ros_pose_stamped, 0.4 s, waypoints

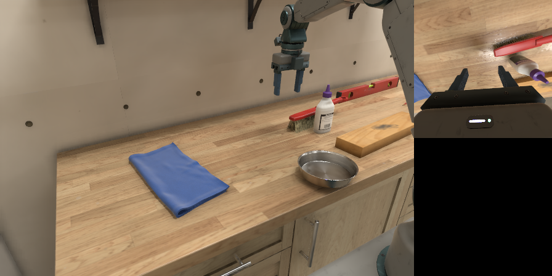R 647 -197 170, 3 1 -100, -10 -99 -1, 70. Camera -39 426 442, 81 -38 -44, -44 -90 -5
pose: {position: {x: 0.6469, y: -0.1972, z: 0.1696}, orientation: {x: -0.999, y: 0.050, z: -0.017, w: 0.005}}
gripper: {position: 0.0698}

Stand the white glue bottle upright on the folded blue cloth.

pose: {position: {x: 0.5969, y: -0.3472, z: 0.2009}, orientation: {x: -0.996, y: 0.086, z: 0.003, w: 0.002}}
